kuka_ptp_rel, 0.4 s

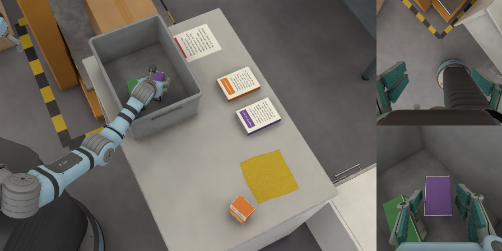R joints 49 16 42 -156 52 -21, 658 -330 840, 67 6 -74, 9 -100 0, 69. L joints 68 0 46 0 -115 0, 552 212 957, 0 0 -100, 0 -100 0, 120. Torso joints 328. Camera -115 -687 2281, 40 12 -91, 32 -95 2

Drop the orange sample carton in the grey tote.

R: PTP_REL {A1 -0.49, A2 2.89, A3 17.18, A4 -0.78, A5 16.30, A6 6.69}
L: PTP_REL {A1 0.10, A2 -0.01, A3 -0.27, A4 -0.01, A5 0.15, A6 0.01}
